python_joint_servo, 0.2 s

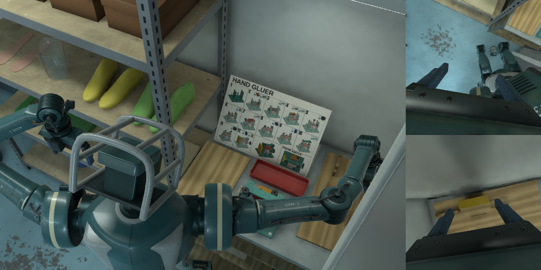R joints 64 85 -73 56 -107 80 -91, 313 -764 143, -14 -31 -94, -90 43 0, 94. L joints 130 60 -75 128 -40 112 -118, 229 221 432, 0 0 -100, -34 -94 0, 110. Torso joints 383. Base. Camera -471 -205 1421, 62 3 -79, 2 -100 -2
right.servo_j([1.115, 1.483, -1.273, 0.977, -1.863, 1.402, -1.588])
right.gripper.move(0.094)
left.servo_j([2.270, 1.050, -1.308, 2.242, -0.694, 1.960, -2.062])
left.gripper.move(0.110)
torso.move(0.383)
base.move(0.000, 0.000, 0.000)

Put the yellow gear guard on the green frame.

right.servo_j([1.106, 1.480, -1.279, 0.969, -1.865, 1.389, -1.588])
